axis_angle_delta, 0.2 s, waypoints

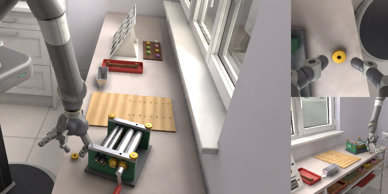R 416 72 42, 0 1 -100, -99 -16 0, 40, tips 0 -32 175, 30 124 157, 0 31 178, -30 125 157. Base. Camera 961 -597 858, -32 78 -54, 89 44 10

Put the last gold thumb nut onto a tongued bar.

position: 0.0 0.0 -0.1; rotation: -0.46 -0.45 -0.77 0.2; gripper: 4.0; thumb: 0.0 0.0 0.0; index: 0.0 -0.1 0.0; middle: 0.0 0.0 0.0; ring: 0.0 0.0 0.1
base: 0.0 0.0 0.0
